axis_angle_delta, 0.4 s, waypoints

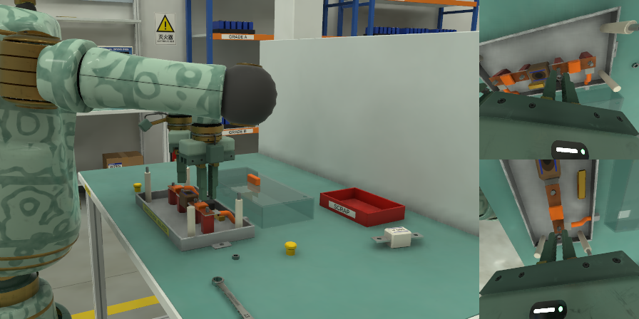R 406 -120 94, 0 0 -100, 100 8 -1, 12. L 407 38 94, 1 0 -100, 43 90 0, 12. Base. Camera 23 -1006 392, 45 86 -22, 89 -46 0

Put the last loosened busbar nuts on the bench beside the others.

right position: 0.8 -2.3 3.6; rotation: 0.01 -0.01 -1.00 19.4; gripper: 0.0
left position: 0.1 2.6 3.6; rotation: 0.00 0.05 -1.00 8.4; gripper: 0.0
